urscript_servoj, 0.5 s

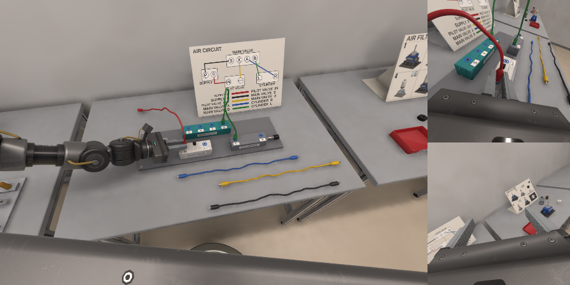R joints 28 139 -40 144 0 -37 -46, 421 -534 503, 94 -29 -21, -30 -95 -6, 110. L joints 62 53 -111 105 14 2 -120, 518 159 75, 47 -80 -36, -86 -50 0, 13. Torso joints 789. Base. Head 5 54. Camera 121 5 655, 58 5 -81, 8 -100 0
servoj([0.4841, 2.4238, -0.7038, 2.5064, -0.0038, -0.6521, -0.8069]) # right
rq_move(0) # right
servoj([1.0763, 0.9214, -1.9327, 1.8381, 0.2490, 0.0320, -2.0959]) # left
rq_move(224) # left
set_torso([0.789])
set_base([0.000, 0.000, 0.0000])
set_head([0.0805, 0.9494])

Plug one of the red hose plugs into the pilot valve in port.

servoj([0.4690, 2.4229, -0.6927, 2.5021, -0.0050, -0.6559, -0.8005]) # right
servoj([1.0163, 0.9041, -1.9248, 1.7770, 0.3126, 0.0966, -2.1126]) # left
rq_move(255) # left
set_base([0.000, 0.000, 0.0003])
